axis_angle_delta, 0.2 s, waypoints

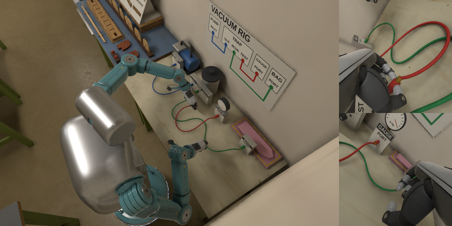R 431 -127 93, 12 0 -99, 99 2 12, 14, tips 17 26 106, 17 68 108, 6 43 74. L 566 153 41, 21 1 -98, -4 100 0, 4, tips 17 -33 106, 19 -59 108, 7 -44 66. Base. Camera 172 -425 1179, 19 46 -87, 88 -48 -6

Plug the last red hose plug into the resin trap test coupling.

right gripper: 1.4; thumb: 0.0 0.0 0.0; index: 0.1 0.1 0.0; middle: 0.0 0.0 -0.1
left position: 0.5 -0.1 -0.2; gripper: 0.2; thumb: 0.0 -0.1 -0.1; index: 0.1 0.4 -0.2; middle: 0.0 0.0 0.0
